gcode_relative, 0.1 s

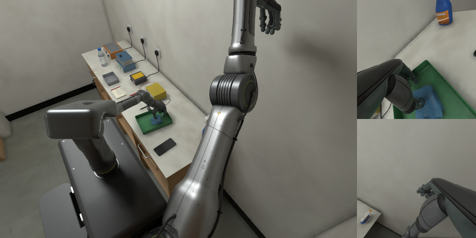R 700 122 1679, 0 0 -100, 100 0 0, 114, tips 18 -13 147, 25 124 148, 5 125 149, -15 125 145, -33 123 122. L 523 638 889, -10 2 -99, -97 20 10, 27, tips 18 -24 148, 18 -86 150, 7 -52 89, -12 -48 78, -25 -47 71. Camera 76 -340 2038, 35 57 -74, 83 -56 -3

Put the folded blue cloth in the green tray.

T2 G91 G1 X-2.4 Y0.4 Z16.2 A-0.2 B-1.2 C0.0 S27.3
